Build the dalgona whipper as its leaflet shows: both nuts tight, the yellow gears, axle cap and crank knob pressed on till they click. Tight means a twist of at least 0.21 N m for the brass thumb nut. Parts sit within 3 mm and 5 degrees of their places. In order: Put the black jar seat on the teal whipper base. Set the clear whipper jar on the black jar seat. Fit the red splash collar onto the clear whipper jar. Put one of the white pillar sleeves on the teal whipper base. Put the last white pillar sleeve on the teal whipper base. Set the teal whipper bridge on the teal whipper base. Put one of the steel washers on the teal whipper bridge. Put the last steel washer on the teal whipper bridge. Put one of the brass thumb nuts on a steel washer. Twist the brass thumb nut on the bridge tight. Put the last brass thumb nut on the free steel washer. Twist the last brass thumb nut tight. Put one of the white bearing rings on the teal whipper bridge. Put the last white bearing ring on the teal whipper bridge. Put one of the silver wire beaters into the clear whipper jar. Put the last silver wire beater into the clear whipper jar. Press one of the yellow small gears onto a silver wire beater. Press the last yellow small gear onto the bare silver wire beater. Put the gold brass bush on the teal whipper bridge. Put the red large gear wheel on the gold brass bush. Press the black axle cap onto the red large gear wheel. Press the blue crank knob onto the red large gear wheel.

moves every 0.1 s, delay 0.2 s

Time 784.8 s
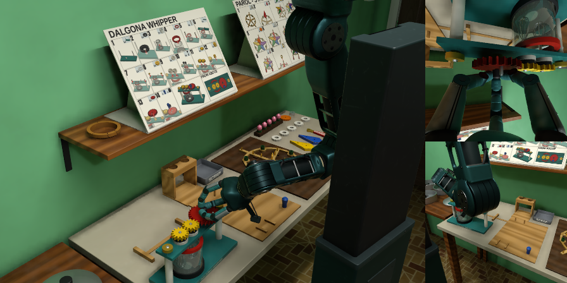C527 R494678510424558528443459429007t500486651i514508651m496502651e585633513

Ri477491486m513494491
Ri477491487m513494492
Ri477491487m513494492
R501502500i477491487m513494492
Ri477491486m513494491
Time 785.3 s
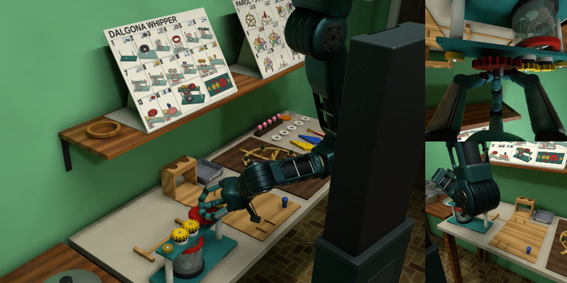C527 R494678510423558528443459429006t500487651i514508651m496502651e585633513

Ri477491486m514494491
R501502499i477491486m514494491
R501503499i477491487m514494492
Ri477492487m514494492
Ri477492487m514494491
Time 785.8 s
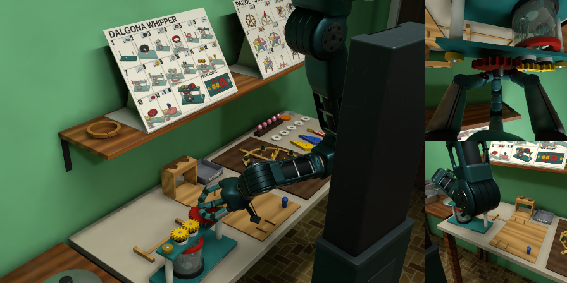C527 R494678510423558528443459429006t500487651i514508651m496502651e585633513

Ri477492487m514494491
Ri477492487m514494491
Ri477492487m514494491
Ri477492487m514494491
Ri477492487m514494491
R501503499i477492487m514494491
Ri477492487m514494491
Ri477492487m515494491
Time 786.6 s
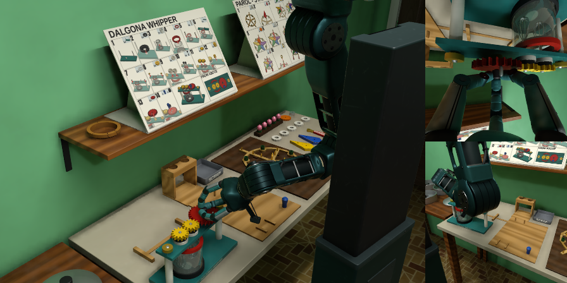C527 R494678510423558528443459429006t500487651i514508651m496502651e585633513

R500504500i477492487m515494491
Ri477492487m515494491
Ri477492487m515494491
R500504500i477492487m515494491
R501504500i477492487m515494491
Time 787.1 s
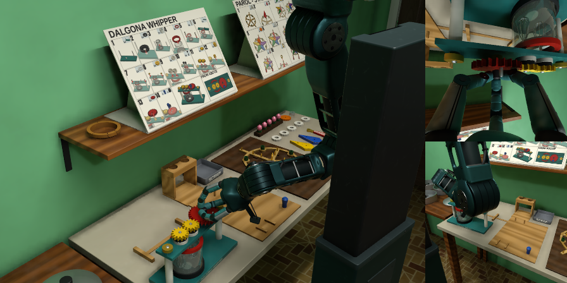C527 R493679510423558528443459429006t500487651i514508651m496502651e585633513

R501504499i477492487m515494491
Ri477492487m515494490
R501505499i477493487m515494490
Ri477493487m515494490
R501506500t499514492i477493487m515494490
Rt499514492i477493487m516494490
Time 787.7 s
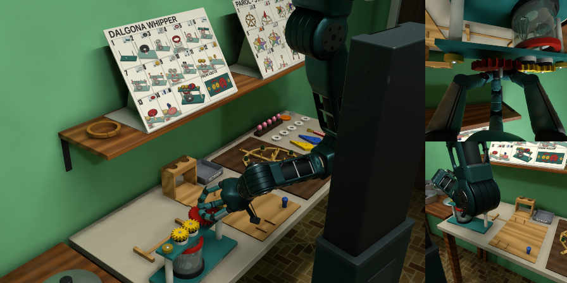C527 R493679510423557528443459429006t500487651i513508651m495503651e585633513

Rt500511495i485491492m513492490
Ri488493493m510494492
R498501500500500499500t500494504i506503504m492504505
R500501500500500498500t500498503i506504504
Rt500500503
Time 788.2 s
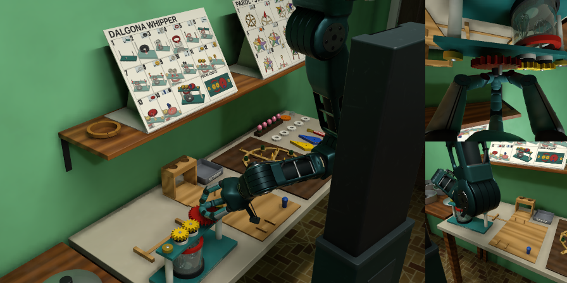C527 R493678510423557528443459429000t500489650i509505649m502499647e585633513

R500501500t500499501i502501501m496502502
Rt500505497i491495496m507496496
Rt500511493i483491490m515491490
R501500500500500500500t500515491i480489487m518490487
R502500500500500499500
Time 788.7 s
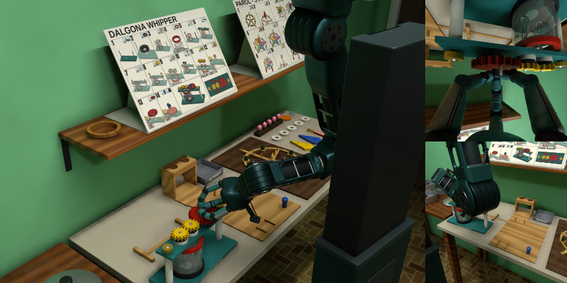C527 R493678510423557528443459428003t500487652i512507651m497501650e584633513

R501501499t500511494i487493492
hold
hold
hold
hold
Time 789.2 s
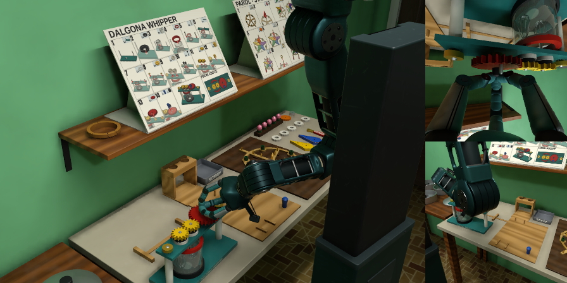C527 R493678510423558528443460428000t500491650i507504649m500500649e584633513

hold
R500500500500500500500
hold
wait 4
Rt500505497i493496496m507496494
Rt500496500i503502501m493504500
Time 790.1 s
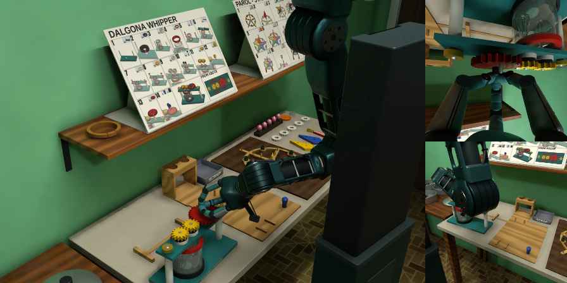C527 R493677510423558528443459429000t500491650i507504648m500500649e584633513

Rt500489503i510506504m484509503
Rt500489503i511506504m484509504
Rt500491502i511506504
Rt500496501i512507505
Rt500499500i513508505
Ri515508505
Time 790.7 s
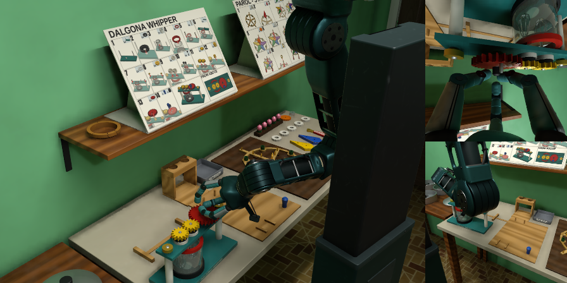C527 R493677510423557529443459429018t500479652i510506649m484509652e585633513

R502503498t500501500i516509506
R504503498
R504502498i499499500
R503503499500500499500i498499500
Ri498499500
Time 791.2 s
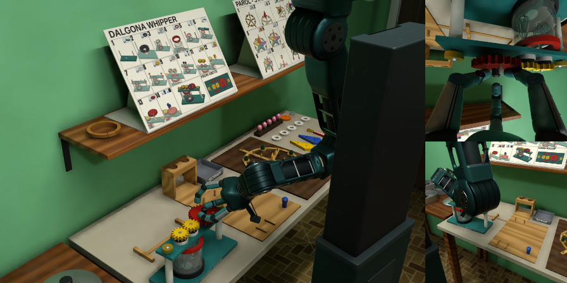C527 R494678509423557528443459429028t500479653i522513654m483510653e585633514

Ri499499500
hold
R500502501
hold
R500503501
Rt500499500
Ri501500500
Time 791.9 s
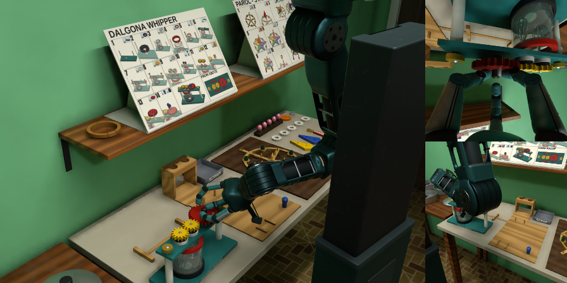C527 R495678509423558528443460428023t500480652i517510652m483510653e584633514

hold
Rt500498501
hold
R500501500t500497501i502501501
R499501501
hold
R499501502t500497501i503502501
Rt500496501
Rt500503501i497498501m505497500
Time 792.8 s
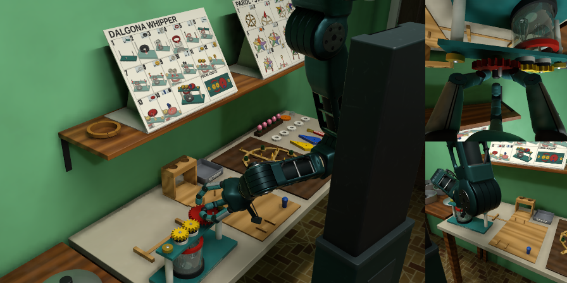C527 R494678509424558528443460428023t500480652i517510652m483510653e585633514

hold
Rt500504500i496498500m505497500
Rt500505500i500500499m505497500
Rt500505500m505497500
Rt500500499m505497500
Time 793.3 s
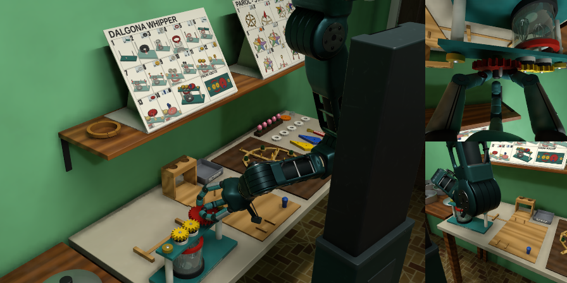C527 R494679510424558528443460428016t500483653i515509653m488507653e585633514

R500501500t500499499m505497499
Rt500502499m502499499
Rt500507498i496498498m504498497
Rt500510497i492495497m508495495
Rt500511495i490494495m510494493
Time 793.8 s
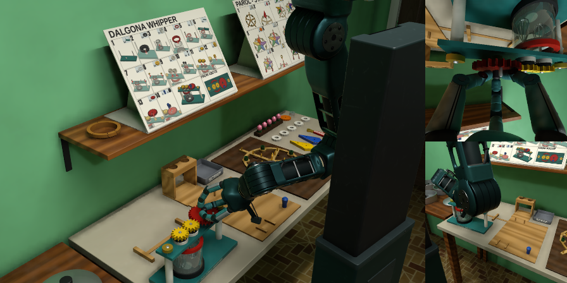C527 R494679510424558528443460429011t500484653i515509652m493504653e585633514

Rt500510496
R500500500
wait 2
R500499500
hold
R500499499
hold
Ri490494495m508495495
hold
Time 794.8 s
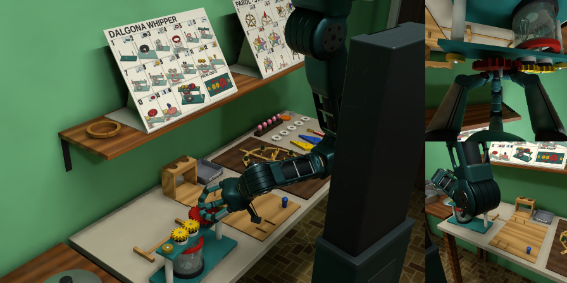C527 R494679510424558528443460429009t500486653i515509652m494503651e585633513

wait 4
Rt500505498i495497498m504498498
Rt500501500i499500500m501500500
Rt500499500i501500500m499500500
Rt500499500i501501500m499501500
R500500500t500498499i502501499m498501499
Rt500498499i502501499m497502499
Rt500494499i505503500m491505500
Rt500496500i503502501m491505501
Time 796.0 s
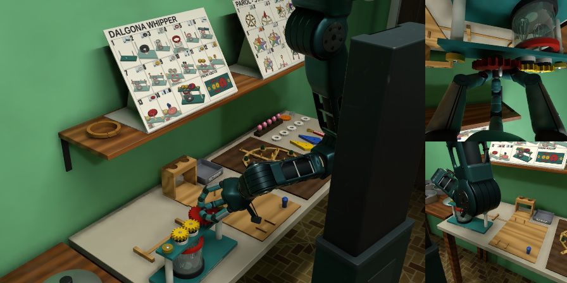C527 R494678510424558528443460428015t500483653i517510651m492505651e585633513

Rt500497500
Rm496502501
R501500500i502501501
R501498500
R501495500i502501501
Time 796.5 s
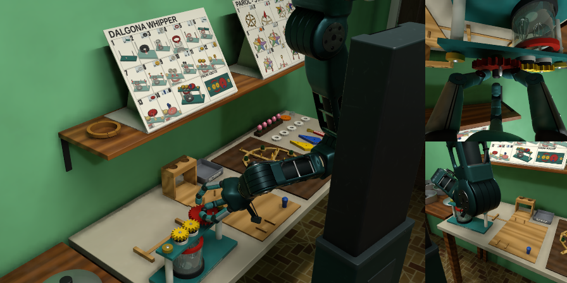C527 R494678510424558528443460428025t500479652i519511652m483510652e585633514

R500491500i500500501
R500490499i498499500
R500490499t500501500
R500492500
Ri499499500
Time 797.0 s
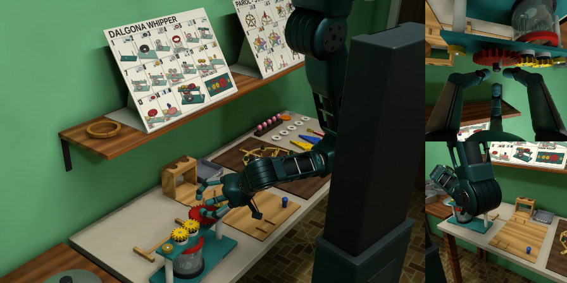C527 R495674509424558528443460428026t500479653i519511653m482510652e585633514

hold
hold
R499499502500500499500
R497498505500501498500
R495497510500503497500
R495497514501504496500t500499500
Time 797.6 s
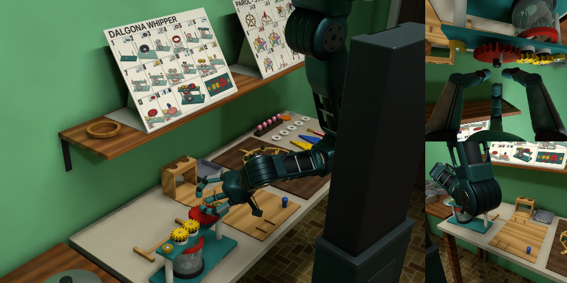C527 R494673510424559528442461429025t500480652i518511653m482510652e585633512

R494496519501505494500
R493495523500506493500
R494495525500506493500
R496496525500506492500t500499500i501500500m499501500
R499498525499505492500
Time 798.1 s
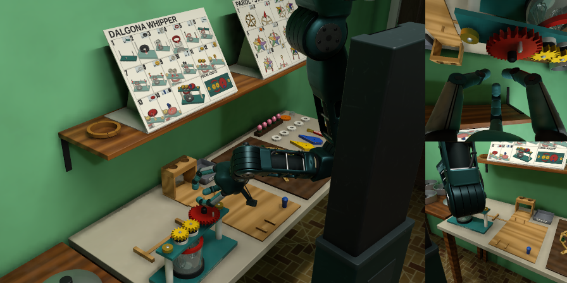C527 R491671520433566535433467434025t500479653i518511653m482510652e581636501

R501501525498504492500
R504502525497503491500
R507503524497502491500m499501500
R510504521496502492500
R512504519496501492500
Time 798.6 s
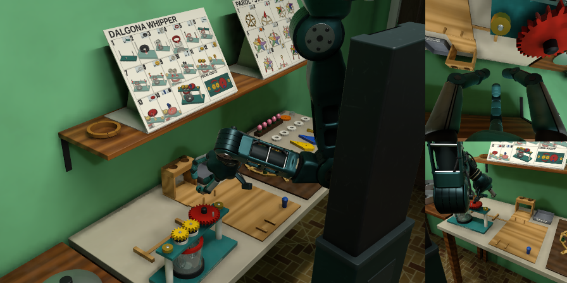C527 R492671534447577536424476440027t500478653i519511653m481511652e572638494

R514505517496500492500i501500500
R516506516496499492500t500499500i501501500
R517507516496499493500
R519508515495499493500
R520509514495498493500
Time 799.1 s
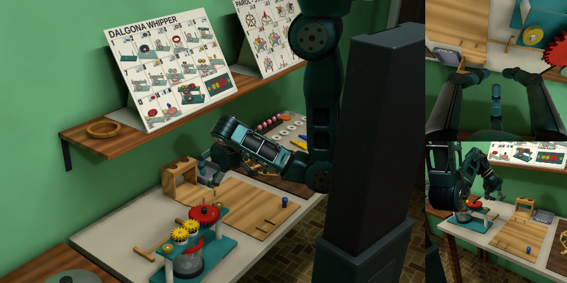C527 R500674543460587529421483441029t500477653i520511653m480511652e568639491

R520509513495498493500t500499500m499500500
R520508511496498494500
R520507510496498494500
R521507509496497494500
R521506508497497495500i501501500
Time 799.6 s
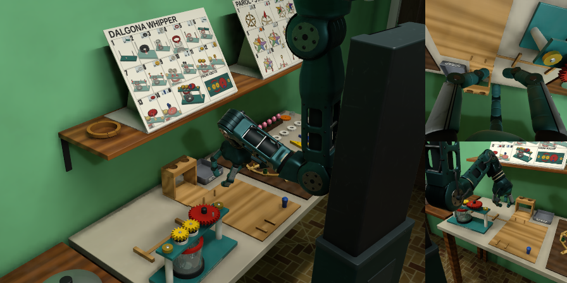C527 R511679550470593519421487439030t500476653i520512653m480512652e565639489

R521507508497497495500
R521508508496497495500
R521508508496497495500
R520508508497497495500t500499500m499501500
R520508508497497495500
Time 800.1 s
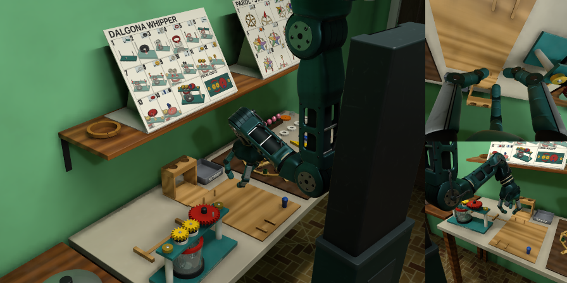C527 R523683555478597510424489436031t500476653i521512653m480512652e563639487

R521508508497497495500
R522509507497496495500
R523510507497496495500i501501500
R523510506497497495500
R522509506498497496500
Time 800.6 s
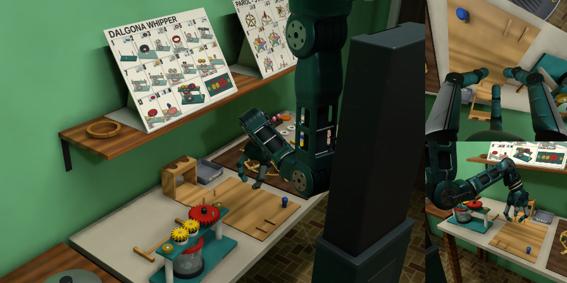C527 R535688559486599503428492431033t500475653i521512653m479512652e560639487

R521510506498497496500
R521510505498497496500
R522510505498497496500
R522510506499497496500
R521510507499497496500
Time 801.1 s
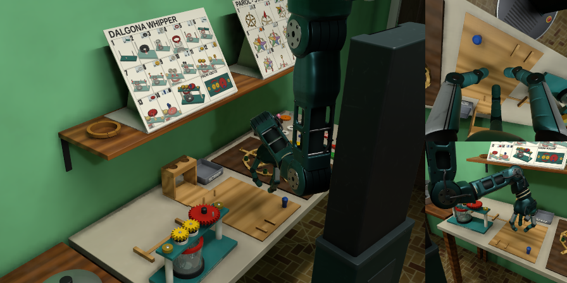C527 R547693562493600497432493427034t500475653i522513653m479512652e558639487

R520510508499497496500
R519511508501497497500
R517512508502497497500
R512511507502498498500
R507508506503500500500
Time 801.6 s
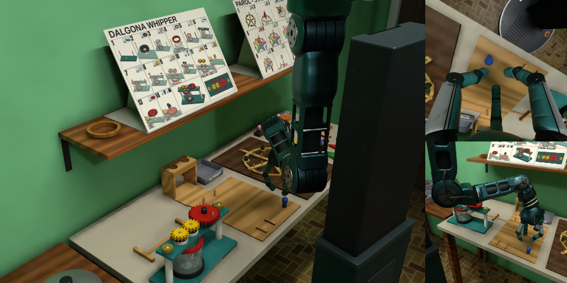C527 R558699566499600496436496424034t500475653i522513653m479512652e557639489

R503505503
hold
hold
hold
R500507500t500502499i497499499m502499499
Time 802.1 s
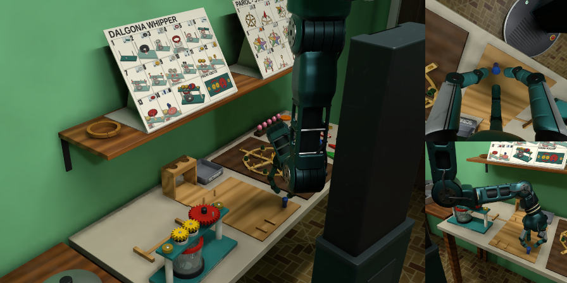C527 R561703568500600499436499423034t500475653i522513653m479512652e556639489

R500515499501500499500t500505498i493496497m506497498
R500516499t500501500i498499500m501500500
R500513499t500503500i496498499m504498499
R500510500t500500501i501501501m499501501
R500508501t500502499i498499499m502499499
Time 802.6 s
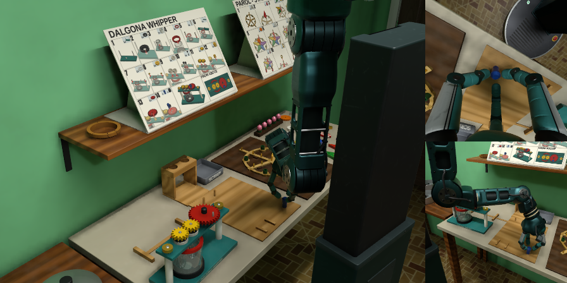C527 R561709568501600499436500423026t500478652i518511652m482511651e556639489

Rt500499501i502501501m498501501
hold
hold
hold
Rt500504499i498499500m502499500
Rt500506499i496498500m504498500
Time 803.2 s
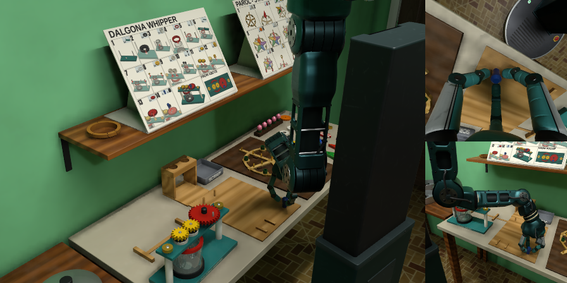C527 R561711568501600500436500423028t500478653i519511652m481511652e556639490

Ri496497500
Rt500504500i496497500m504498500
Rt500504500i495497500m504498500
Rt500501500i497498499m502499499
Rt500505497i492496495m507496496
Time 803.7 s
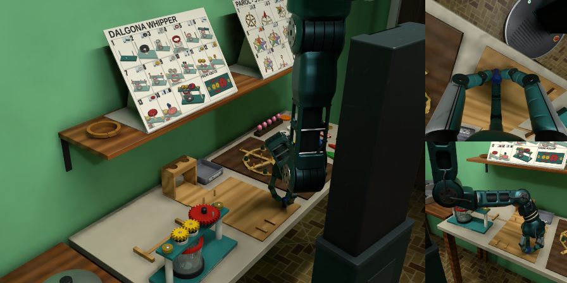C527 R561711568501600500436500423018t500484653i515509653m484509653e556639490

R500501500t500509495i487493492m512493493
Rt500510495i487492492m513492493
hold
hold
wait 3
R500498500
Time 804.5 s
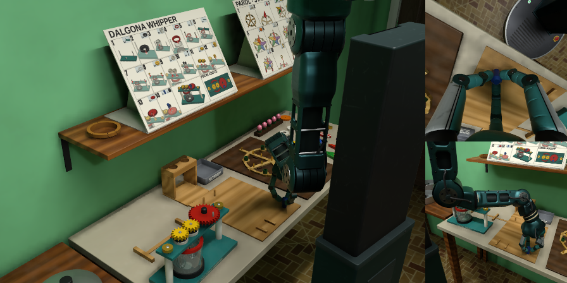C527 R561711568501600500436500423016t500485652i514508652m485509652e556639490

R499496500
R499494499
R500492498
R500490499
R500490499
R500494500
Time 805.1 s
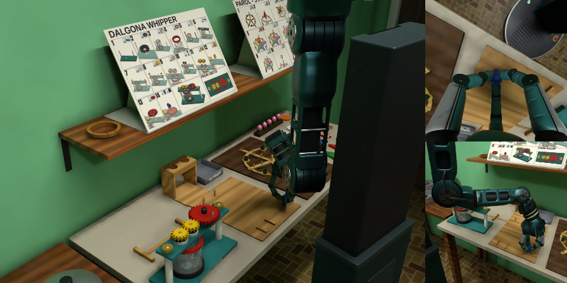C527 R560708568501600500436500423016t500485652i514508652m485509652e556639489

hold
hold
hold
R496497498
R491493496500499500500
